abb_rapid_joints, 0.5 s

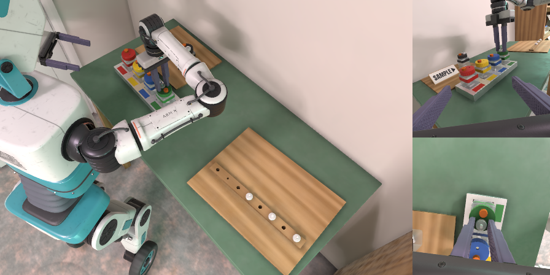R joints 92 38 -83 103 -87 98 0, 450 -153 109, 0 0 -100, -91 42 0, 27. L joints 42 82 -64 107 -10 43 -105, 444 202 118, 33 -92 -21, -94 -33 0, 128. Torso joints 342. Base. Camera -199 -640 996, 48 23 -84, 43 -90 0
T_ROB_R: MoveAbsJ [91.5,37.6,-82.6,102.5,-87.0,97.8,0.0], vmax, fine, tool0;
T_ROB_R: g_MoveTo 27.0;
T_ROB_L: MoveAbsJ [41.8,81.9,-64.3,107.1,-10.3,43.4,-105.3], vmax, fine, tool0;
T_ROB_L: g_MoveTo 128.0;
Set_torso [341.5];
Set_base [0.0,0.0,0.0];

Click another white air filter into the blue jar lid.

T_ROB_R: MoveAbsJ [92.9,37.3,-81.7,102.0,-85.7,99.3,0.0], vmax, fine, tool0;
T_ROB_R: g_MoveTo 31.4;
